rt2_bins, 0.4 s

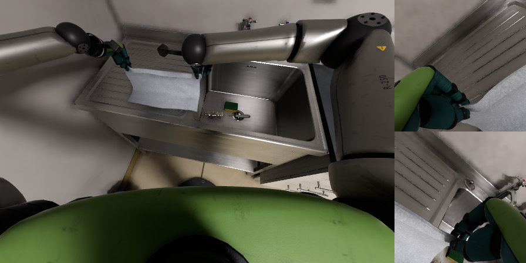R 582 -13 413, 11 -2 -99, 97 -20 11, 0, tips 16 39 125, 22 54 126, 6 54 126, -13 47 121, -28 49 109. L 639 303 410, 10 -2 -99, -98 19 -11, 0, tips 14 -39 125, 21 -53 126, 2 -52 126, -13 -47 122, -28 -49 109. Camera 112 -1 813, 44 -1 -90, -2 -100 0

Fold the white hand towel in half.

0 165 120 93 125 117 128 255 128 128 128 128 128 128 128 128 128 128 128 128 128 128 128 165 121 92 126 117 127 255 128 128 128 128 128 128 128 128 128 128 128 128 128 128 128
